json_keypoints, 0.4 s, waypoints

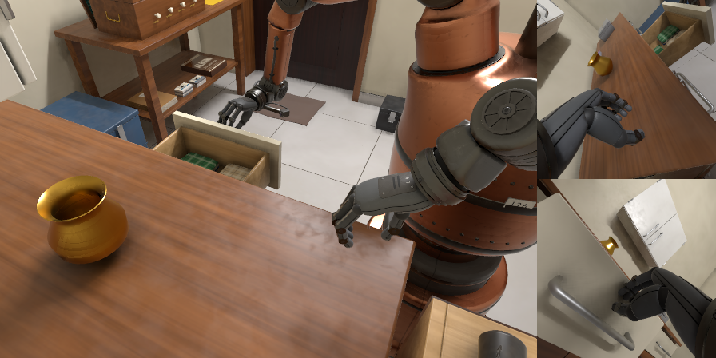R 121 -588 790, 76 -13 -63, 62 -11 77, 13, tips 13 26 105, 17 51 105, 3 52 105, -11 54 102. L 436 -162 953, -1 0 -100, -29 96 0, 36, tips 12 -15 104, 17 -64 105, 3 -64 105, -11 -64 102. Camera 763 -144 1319, -66 -34 -67, -45 89 -1
{"right": {"points": [29.5, -572.9, 866.2, 110.5, -586.6, 777.1, 131.2, -590.4, 802.8], "thumb": [12.9, 25.9, 104.6], "index": [17.5, 51.4, 105.1], "middle": [3.4, 52.1, 104.9], "ring": [-10.7, 53.9, 102.4]}, "left": {"points": [437.7, -162.2, 1072.9, 428.1, -135.4, 953.0, 444.6, -189.2, 952.8], "thumb": [12.4, -15.0, 104.3], "index": [17.2, -64.0, 105.2], "middle": [3.3, -63.6, 104.9], "ring": [-10.7, -63.9, 102.3]}}

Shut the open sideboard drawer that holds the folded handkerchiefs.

{"right": {"points": [102.2, -571.6, 865.8, 182.1, -584.9, 775.3, 204.9, -589.0, 803.5], "thumb": [13.0, 25.8, 104.7], "index": [17.5, 55.1, 106.0], "middle": [3.5, 54.0, 105.8]}, "left": {"points": [438.1, -162.5, 1072.6, 428.3, -135.7, 952.7, 444.9, -189.7, 952.6], "thumb": [12.2, -15.1, 104.3], "index": [17.2, -64.0, 105.3], "middle": [3.3, -63.5, 104.9], "ring": [-11.4, -63.1, 102.0]}}
